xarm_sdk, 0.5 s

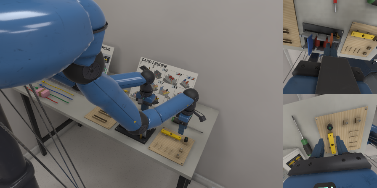R 548 -415 91, 0 0 -100, -100 0 0, 40. L 513 -194 135, 0 0 -100, 0 -100 0, 3. Base. Camera -264 -581 855, 73 39 -57, 50 -86 5
right.set_servo_cartesian([547.7, -415.2, 91.2, -180.0, 0.1, -90.1])
right.set_gripper_position(365)
left.set_servo_cartesian([512.7, -194.0, 135.3, 179.9, -0.1, -0.2])
left.set_gripper_position(25)
base.move(0.0, 0.0, 0.0)

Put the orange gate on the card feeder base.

right.set_servo_cartesian([547.5, -415.3, 91.3, -180.0, 0.0, -90.1])
left.set_servo_cartesian([483.3, -199.7, 128.4, 180.0, 0.2, -0.2])
left.set_gripper_position(0)
base.move(0.0, -0.1, 0.0)
